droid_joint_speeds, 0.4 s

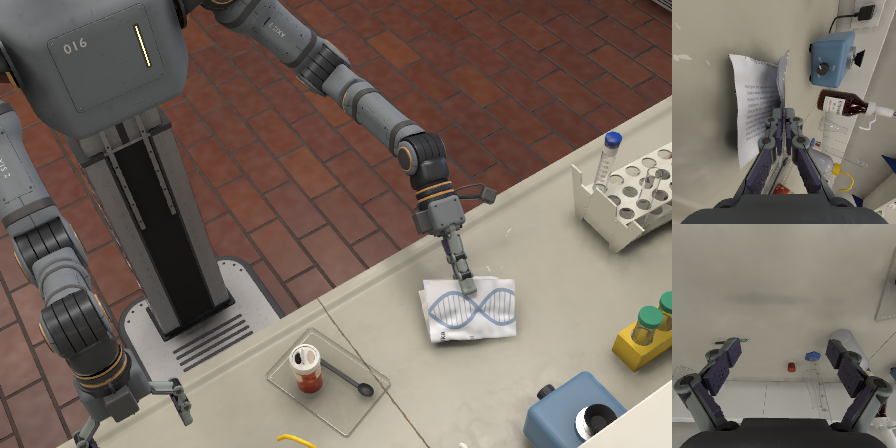R joints 44 0 82 0 -111 0, 642 -217 1067, 27 0 -96, 0 100 0, 106. L joints 5 33 95 46 -44 -105, 632 335 962, 81 -19 -56, 54 -12 83, 2. Torso joints 789. Camera 1173 -160 2029, -56 28 -78, 53 84 -8

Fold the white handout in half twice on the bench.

[0.00, 0.00, 0.00, 0.00, 0.00, 0.00, 0.00, 0.88, -0.37, -0.21, -0.70, -1.70, 0.39, 0.98, 0.000]
